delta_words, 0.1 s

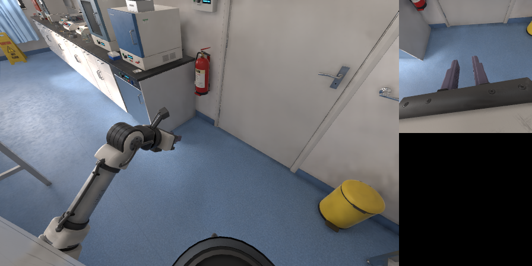R -93 424 421, 39 64 66, 87 0 -50, 26. Base. Head 20 44. Camera 659, 0 69 72, 100 0 0

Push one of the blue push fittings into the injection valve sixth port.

R right 1 B508497520
